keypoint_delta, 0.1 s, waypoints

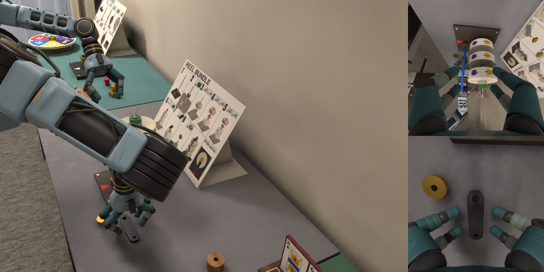R -170 757 725, 0 100 0, 87 0 49, 46, tips 19 -31 115, 19 31 115, -19 31 115, -19 -31 115. L -275 524 1043, 37 73 -58, 84 0 54, 56, tips 18 36 131, 19 -36 131, -19 -35 131, -19 35 131. Base. Camera 768, 3 53 85, 100 -5 0

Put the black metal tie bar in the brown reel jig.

R499503500505501503497500500t500501499i500499500m500500499r500501500 L500499500504501503496502498t500500500i500499501m500500500r500500500 B500499500
